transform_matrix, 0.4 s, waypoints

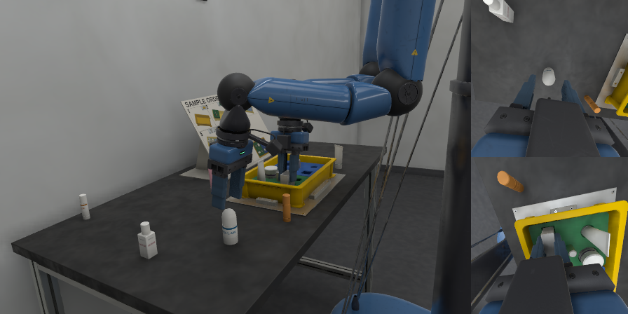R 342 90 852, 4 16 -99, 97 -26 0, 21. L 428 342 886, 17 -4 -98, -26 -97 0, 54. Base. Camera 181 1010 1167, 31 -92 -26, -95 -30 -6
right matrix: 0.255 0.966 0.041 0.342 0.952 -0.259 0.162 0.090 0.167 -0.002 -0.986 0.852; gripper: 0.021
left matrix: 0.950 -0.262 0.171 0.428 -0.259 -0.965 -0.043 0.342 0.176 -0.004 -0.984 0.886; gripper: 0.054
base: 0.000 0.000 0.000

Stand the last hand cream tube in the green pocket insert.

right matrix: 0.255 0.966 0.044 0.342 0.952 -0.259 0.164 0.090 0.170 0.000 -0.986 0.857; gripper: 0.033
left matrix: 0.950 -0.262 0.171 0.428 -0.258 -0.965 -0.042 0.342 0.176 -0.004 -0.984 0.886
